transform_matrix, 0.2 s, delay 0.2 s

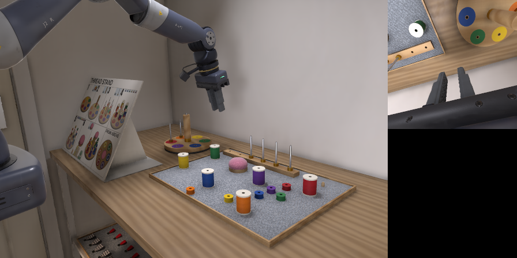R 741 -45 156, 25 -5 -97, 19 98 0, 22. Base. Camera -19 -650 333, 70 67 -25, 68 -73 -5
matrix: -0.949 0.186 0.254 0.741 0.180 0.982 -0.047 -0.045 -0.258 0.001 -0.966 0.156; gripper: 0.022
base: 0.000 0.000 0.000

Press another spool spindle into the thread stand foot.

matrix: -0.940 0.194 0.280 0.725 0.187 0.981 -0.054 -0.129 -0.285 0.001 -0.958 0.140
